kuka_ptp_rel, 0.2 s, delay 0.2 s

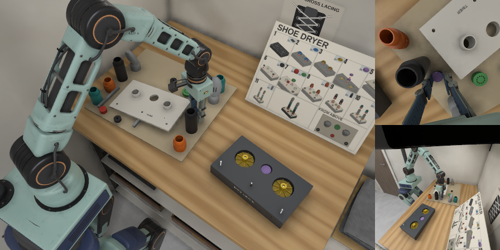R joints 17 36 -2 101 2 43 4, 506 -158 834, 0 0 -100, 41 91 0, 30. Torso joints 305. Base. Camera -115 -528 1746, 49 33 -81, 52 -86 -4

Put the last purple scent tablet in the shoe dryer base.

PTP_REL {A1 0.22, A2 -1.69, A3 -0.10, A4 -0.61, A5 -0.06, A6 2.32, A7 -0.23}
GRIP(21.4)
